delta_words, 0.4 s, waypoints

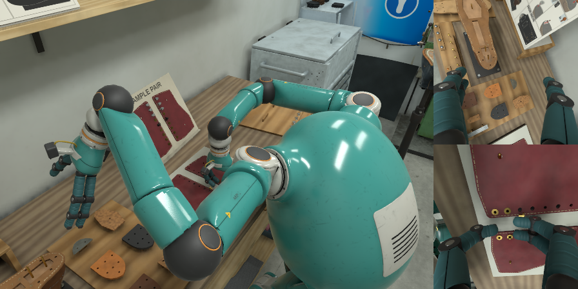R 10 749 798, 0 100 0, -81 0 59, 22, tips 0 -20 130, 12 19 131, -12 19 131. L -319 482 489, -54 82 -18, -55 -19 81, 126, tips 0 75 145, 12 -74 147, -12 -74 147. Base. Camera 1611, 0 58 81, 100 0 0

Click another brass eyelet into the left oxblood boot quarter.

R up 3 tipaway 0 close 1t500500500i500500500m500500500 L right 0 tipaway 0 B500500500
